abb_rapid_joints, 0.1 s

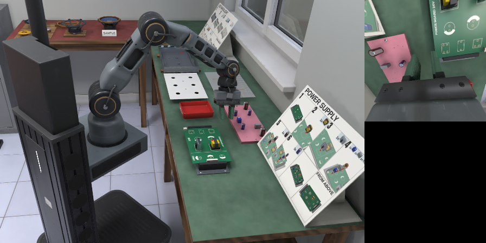R joints 33 29 97 -22 59 108, 420 -309 98, -21 -25 -95, -77 63 0, 26. Torso joints 402. Base. Camera -571 -924 790, 64 55 -53, 67 -74 5
MoveAbsJ [33.3,28.9,96.7,-21.9,58.5,108.2], vmax, fine, tool0;
g_MoveTo 26.0;
Set_torso [401.7];
Set_base [0.0,0.0,0.0];

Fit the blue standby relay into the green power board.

MoveAbsJ [29.6,37.2,83.2,-20.4,64.3,109.3], vmax, fine, tool0;
g_MoveTo 29.1;
